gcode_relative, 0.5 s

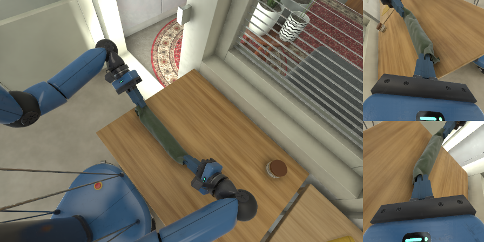R 455 -136 58, 0 84 -54, 64 41 65, 2. L 455 140 58, 0 -84 -55, -64 42 -64, 2. Base. Camera 293 -200 679, 35 27 -90, 76 -65 9

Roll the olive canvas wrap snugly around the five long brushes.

T1 G91 G1 X-6.4 Y-0.1 Z-1.0 A0.0 B0.0 C0.0 S0.2
T2 G91 G1 X-6.2 Y0.1 Z-1.5 A0.0 B0.0 C0.0 S2.6
